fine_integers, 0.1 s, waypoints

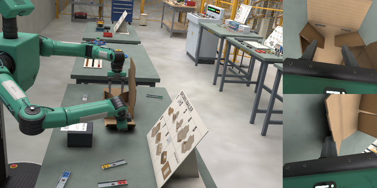R 700 -203 31, 14 58 -80, -15 81 56, 0. L 609 155 85, 3 -17 -99, 98 19 0, 63. Base. Camera 783 -1587 760, -1 93 -36, 100 4 8
69985,-20271,3071,-1534,28167,8941,0,60886,15514,8453,19104,23198,-1622,6265,0,0,0

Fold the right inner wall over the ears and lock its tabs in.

68962,-15333,7975,-1495,27912,10169,0,60943,15349,7691,19194,23252,-1862,6175,-4,8,-1
